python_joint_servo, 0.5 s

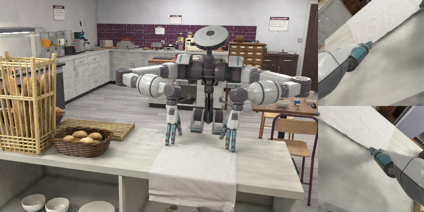R joints 115 48 -92 113 71 -80 67, 669 -137 950, -34 1 -94, 94 0 -34, 35, tips 73 128 92, 38 177 119, 6 190 125. L joints 113 55 -91 115 70 -78 62, 662 195 947, -31 0 -95, -95 0 31, 35, tips 73 -128 92, 38 -177 120, 6 -189 126. Torso joints 439. Camera 2397 190 1599, -94 -23 -27, -24 97 1
right.servo_j([2.001, 0.840, -1.610, 1.973, 1.242, -1.389, 1.175])
right.gripper.move(0.035)
right.move_thumb(0.073, 0.128, 0.092)
right.move_index(0.038, 0.177, 0.119)
right.move_middle(0.006, 0.190, 0.125)
left.servo_j([1.972, 0.961, -1.584, 2.015, 1.214, -1.365, 1.090])
left.gripper.move(0.035)
left.move_thumb(0.073, -0.128, 0.092)
left.move_index(0.038, -0.177, 0.120)
left.move_middle(0.006, -0.189, 0.126)
torso.move(0.439)

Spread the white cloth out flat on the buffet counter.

right.servo_j([1.991, 0.868, -1.605, 2.045, 1.235, -1.407, 1.217])
right.gripper.move(0.034)
right.move_thumb(0.073, 0.128, 0.091)
right.move_middle(0.006, 0.189, 0.127)
left.servo_j([1.962, 0.990, -1.577, 2.077, 1.227, -1.390, 1.120])
left.gripper.move(0.033)
left.move_thumb(0.073, -0.128, 0.091)
left.move_middle(0.005, -0.184, 0.131)
